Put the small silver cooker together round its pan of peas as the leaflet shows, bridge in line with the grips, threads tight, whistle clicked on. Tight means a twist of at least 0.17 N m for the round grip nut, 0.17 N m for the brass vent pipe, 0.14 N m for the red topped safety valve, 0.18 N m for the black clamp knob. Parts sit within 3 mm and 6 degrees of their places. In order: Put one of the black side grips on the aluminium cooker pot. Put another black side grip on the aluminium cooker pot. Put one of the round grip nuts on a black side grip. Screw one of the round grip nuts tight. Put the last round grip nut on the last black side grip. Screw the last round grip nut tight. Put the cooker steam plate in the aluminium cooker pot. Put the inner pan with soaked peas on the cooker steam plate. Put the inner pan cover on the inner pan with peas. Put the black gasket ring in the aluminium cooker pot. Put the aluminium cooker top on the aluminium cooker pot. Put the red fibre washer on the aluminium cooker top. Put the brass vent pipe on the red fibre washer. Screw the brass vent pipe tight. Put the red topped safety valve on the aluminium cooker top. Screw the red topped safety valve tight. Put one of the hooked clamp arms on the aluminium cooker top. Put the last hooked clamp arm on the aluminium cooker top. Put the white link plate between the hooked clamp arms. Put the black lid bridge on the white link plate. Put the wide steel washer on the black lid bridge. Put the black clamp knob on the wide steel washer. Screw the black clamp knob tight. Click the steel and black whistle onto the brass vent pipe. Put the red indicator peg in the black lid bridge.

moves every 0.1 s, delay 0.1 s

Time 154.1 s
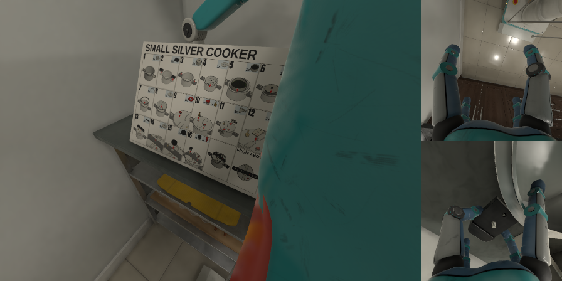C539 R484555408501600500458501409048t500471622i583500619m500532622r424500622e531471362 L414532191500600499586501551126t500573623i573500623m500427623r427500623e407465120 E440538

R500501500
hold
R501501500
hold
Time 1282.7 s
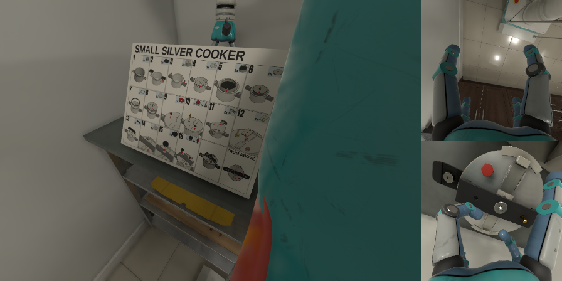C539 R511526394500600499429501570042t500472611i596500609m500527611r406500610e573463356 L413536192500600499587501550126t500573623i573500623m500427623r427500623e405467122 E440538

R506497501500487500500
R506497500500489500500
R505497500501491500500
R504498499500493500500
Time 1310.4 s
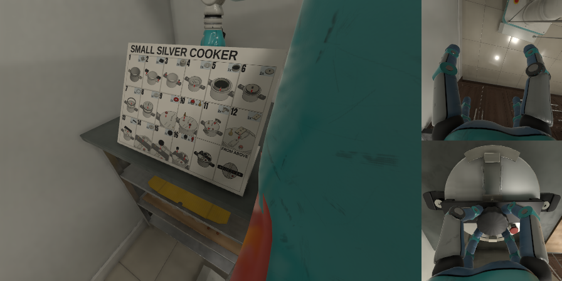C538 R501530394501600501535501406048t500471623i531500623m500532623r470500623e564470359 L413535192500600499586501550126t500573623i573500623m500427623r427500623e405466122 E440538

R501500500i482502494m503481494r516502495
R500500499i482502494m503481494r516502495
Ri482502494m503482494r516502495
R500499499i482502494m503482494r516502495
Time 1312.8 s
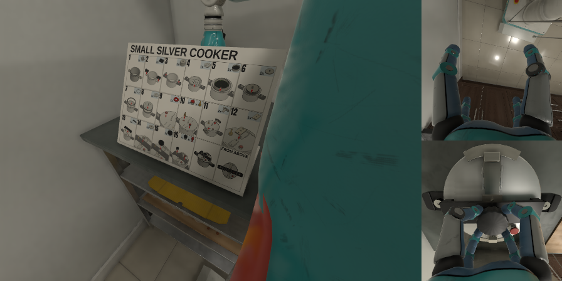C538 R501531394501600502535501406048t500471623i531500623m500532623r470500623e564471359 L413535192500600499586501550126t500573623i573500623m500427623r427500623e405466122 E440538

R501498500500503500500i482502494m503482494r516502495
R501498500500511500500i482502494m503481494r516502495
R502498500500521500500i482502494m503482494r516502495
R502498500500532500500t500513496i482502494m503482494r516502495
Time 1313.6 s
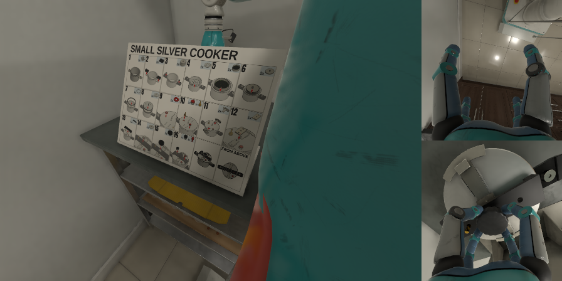C538 R501531394501600501476501403048t500471623i531500623m500532623r470500623e564471359 L413535192500600499586501550126t500573623i573500623m500427623r427500623e405466122 E440538

R502498499500540500500i482502494m503481494r516502495
R502498499500541500500i482502494m503482494r516502494
R502498499500541500500i482502494m503482494r516502494
R501498499500540500500i482502494m503482494r516502494
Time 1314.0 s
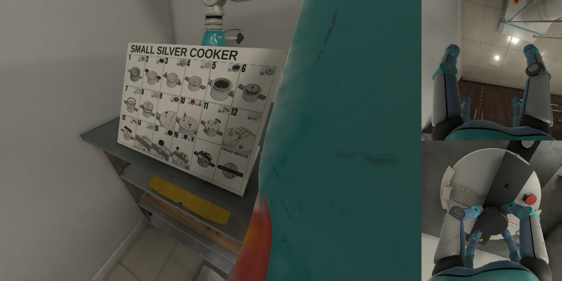C538 R501531394501600500425501434048t500471623i531500623m500532623r470500623e565471359 L413535192500600499586501550126t500573623i573500623m500427623r427500623e405466122 E440538

R501498499500540500500i482502494m503482494r516502494
R501498499500541500500i482502494m503482494r516502495
R501498500500541500500i482502494m503482494r516502495e500497500
R501498499500540500500i482502494m503482494r516502495
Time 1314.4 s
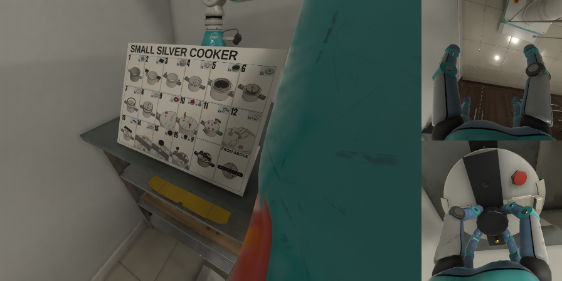C538 R501531394501600500401501489048t500471623i531500623m500532623r470500623e565471359 L413535192500600499586501550126t500573623i573500623m500427623r427500623e405466122 E440538

R500498499500540500500i483502494m503482494r516502494
R500498499500540500500i482502494m503482494r516502494
R501498499500540501500i482502494m503482494r516502495
R501498499500541501500i482502494m503481494r516502495
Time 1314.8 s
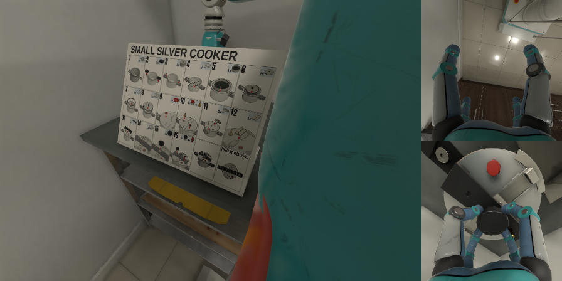C538 R501531394501600499412501547048t500471623i531500623m500532623r470500623e564471359 L413536192500600499586501550126t500573623i573500623m500427623r427500623e405466122 E440538

R501498500500541500500i482502494m503482494r516502495
R501498500500540500500i482502494m503482494r516502495
R501498500500540500500i483502494m503481493r516502494
R501498500500540500500i482502494m503481494r516502495
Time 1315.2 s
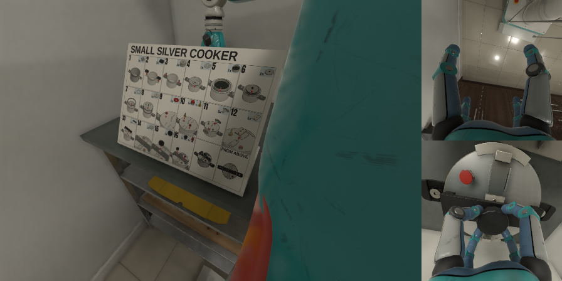C538 R501531394500600499455501589048t500471623i531500623m500532623r470500623e565471359 L413536192500600499586501550126t500573623i573500623m500427623r427500623e405466122 E440538

R500499500500541500500i482502494m503481494r516502495
R500498500500541500500i482502494m503481494r516502495
R500498500500540500500i482502494m503481494r516502495e500497500
R500498500500540500500i482502493m503481493r516502494
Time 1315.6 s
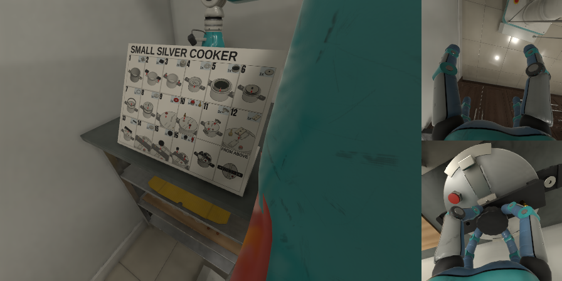C538 R501531394499600499514501599048t500471624i531500623m500532623r470500623e564472359 L413536192500600499586501550126t500573623i573500623m500427623r427500623e405466122 E440538

R500498500501540500500i482502493m503482493r516502494
R500498500501540500500i482502494m503482494r516502495
R500498500500541500500i483502494m502482494r516502494
R501498500500541500500i483502494m502482494r516502494
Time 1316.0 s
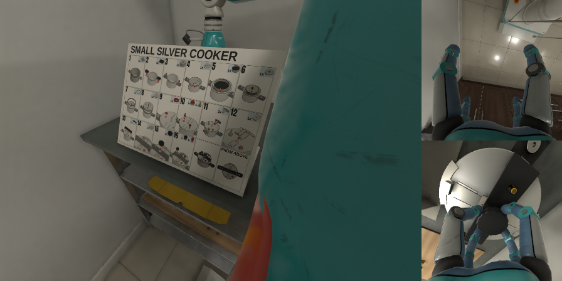C538 R501531394499600500568501574048t500471624i531500623m500531623r470500623e564471359 L413536192500600499586501550126t500573623i573500623m500427623r427500623e405466122 E440538

R501498500500534500500i482502494m502482494r516502494
R501497500500518500500i483502494m502482494r516502495
Ri483502494m502482493r516502494
Ri482502494m502481493r516502494
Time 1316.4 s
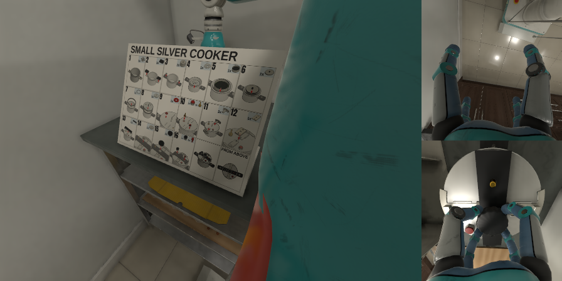C538 R501531394499600500594501535048t500471624i531500623m500531623r470500623e564471359 L413536192500600499586501550126t500573623i573500623m500427623r427500623e405466122 E440538

Ri482502494m502481494r516502495
R501498500t500508498i489501497m502489497r510501497
Rt500501500i498500500m500498500r502500500
Rt500499500i501500500m500501500r499500500
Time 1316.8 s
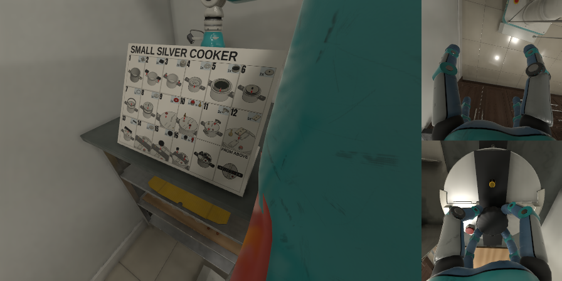C538 R501531394499600500594501535048t500471624i531500623m500532623r470500623e564471359 L413536192500600499586501550126t500573623i573500623m500427623r427500623e405466122 E440538

Rt500498500i502500500m500502500r498500500
Rt500497500i503500500m500503500r497500500
Rt500493500i506500500m500506500r494500500
Rt500492499i507500500r493500500
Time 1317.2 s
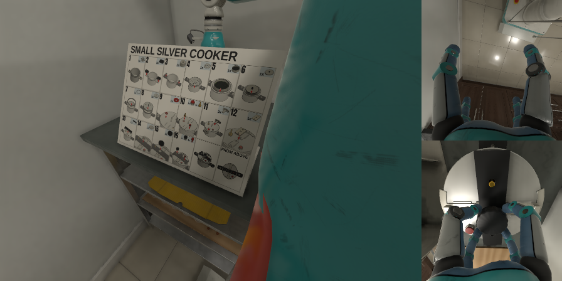C538 R501531394499600500594501535053t500468624i533500623m500534623r467500623e564471359 L413536192500600499586501550126t500573623i573500623m500427623r427500623e405466122 E440538

Rt500495499i504500500r495500500
hold
hold
hold
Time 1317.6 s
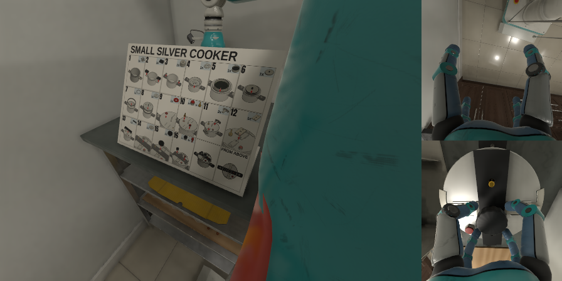C538 R501531394499600500594501535065t500461623i538500623m500539623r461500623e564471359 L413536192500600499586501550126t500573623i573500623m500427623r427500623e405466122 E440538

hold
R501499500
R501499501
R501499502
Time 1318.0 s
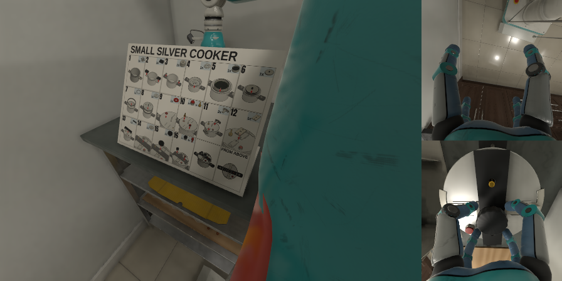C538 R501531394499600500594501535065t500461623i538500623m500539623r461500623e564471359 L413536192500600499586501550126t500573623i573500623m500427623r427500623e405466122 E440538

hold
hold
R500498499500479500500
R500498499500457500500
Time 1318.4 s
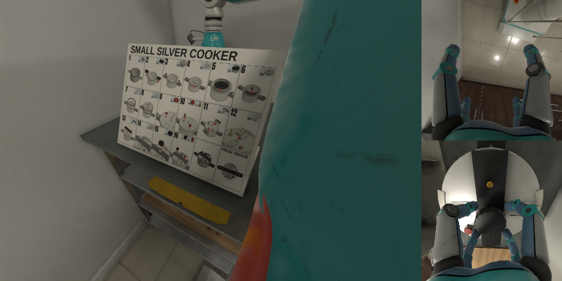C538 R502532395499600500594501535065t500461623i538500623m500539623r461500623e564472359 L413536192500600499586501550126t500573623i573500623m500427623r427500623e405466122 E440538

R500498499500448500500
R501498499500448500500
R501498499500448500500
R501497499500447500500
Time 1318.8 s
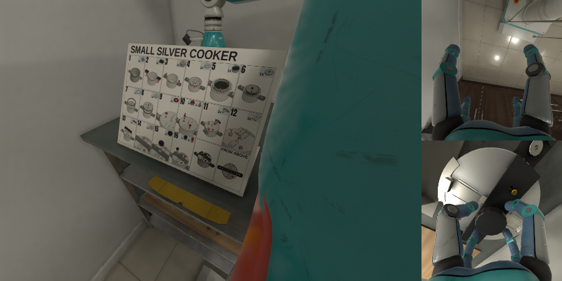C538 R501531395499600499549501587065t500461623i538500623m500539623r461500623e564472359 L413536192500600499586501550126t500573623i573500623m500427623r427500623e405466122 E440538

R501497500500448500500e501496500
R501498500500448500500
R500498499500448500500
R500498499500447500500
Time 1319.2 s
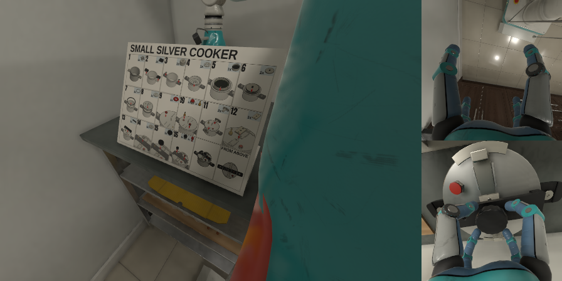C538 R501530395500600499473501596065t500461623i538500623m500539623r461500623e564470359 L413535192500600499586501550126t500573623i573500623m500427623r427500623e405466122 E440538

R500499499500447500500
R500499500500448500500
R500499500500448500500
R501498500500448500500
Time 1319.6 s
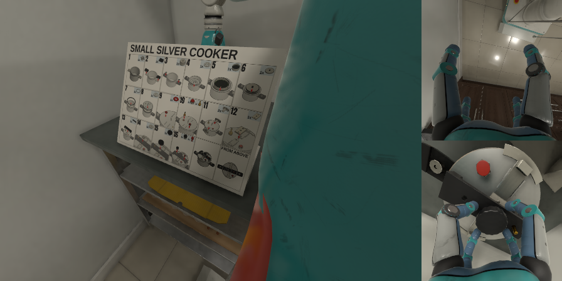C538 R501530395500600499413501548065t500461623i538500623m500539623r461500623e564471359 L413535192500600499586501550126t500573623i573500623m500427623r427500623e405466122 E440538

R501498500500448500500
R501498500500448500500
R500498500500448500500
R500498500500448500500
